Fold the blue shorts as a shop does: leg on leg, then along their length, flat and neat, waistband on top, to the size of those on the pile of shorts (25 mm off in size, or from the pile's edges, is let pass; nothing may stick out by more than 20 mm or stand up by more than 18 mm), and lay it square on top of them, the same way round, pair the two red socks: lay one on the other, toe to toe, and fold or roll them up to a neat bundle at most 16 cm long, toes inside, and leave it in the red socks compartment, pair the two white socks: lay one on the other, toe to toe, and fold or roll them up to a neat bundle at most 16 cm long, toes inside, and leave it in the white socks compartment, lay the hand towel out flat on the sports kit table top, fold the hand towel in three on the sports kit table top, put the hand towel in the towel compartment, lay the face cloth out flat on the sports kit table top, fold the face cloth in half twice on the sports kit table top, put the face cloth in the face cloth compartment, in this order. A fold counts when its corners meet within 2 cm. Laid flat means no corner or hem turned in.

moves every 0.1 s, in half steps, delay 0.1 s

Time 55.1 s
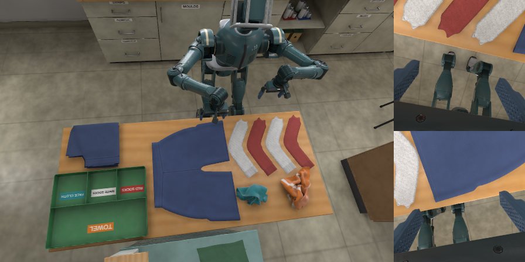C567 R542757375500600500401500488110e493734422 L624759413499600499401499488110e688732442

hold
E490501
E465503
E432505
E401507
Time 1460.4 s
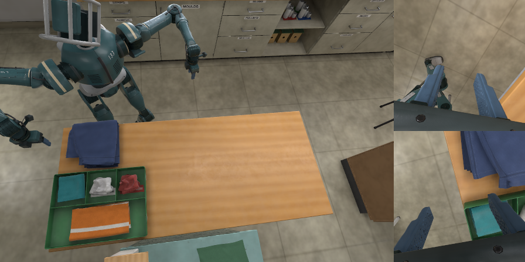C567 R325774336500600499599500511080e274705390 L515789466501600499535499406044e486736536

hold
hold
hold
hold
hold
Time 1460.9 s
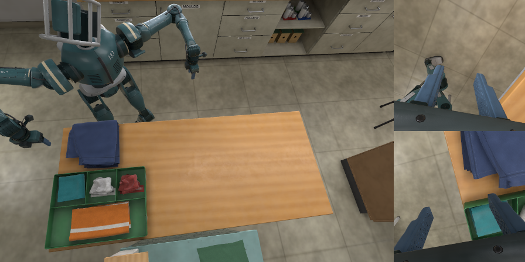C567 R325774336500600499599500511080e274705390 L515789466501600499535499406044e486736536

done
